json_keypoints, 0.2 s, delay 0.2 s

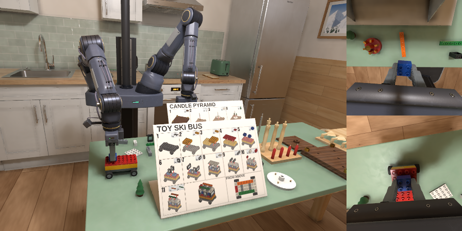R 609 -36 841, -1 1 -100, -100 -9 1, 30. L 309 336 892, -1 1 -100, 8 -100 -1, 30. Base. Camera 1372 47 1298, -92 19 -34, 18 98 6
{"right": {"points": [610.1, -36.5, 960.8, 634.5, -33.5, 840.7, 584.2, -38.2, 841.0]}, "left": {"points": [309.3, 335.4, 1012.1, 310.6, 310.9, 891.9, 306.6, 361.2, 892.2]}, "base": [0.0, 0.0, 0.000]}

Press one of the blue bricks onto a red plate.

{"right": {"points": [610.0, -35.0, 961.7, 619.4, -33.4, 841.6, 599.3, -35.2, 841.7]}, "left": {"points": [309.2, 335.4, 1012.2, 309.3, 326.0, 892.1, 307.8, 346.0, 892.2]}}
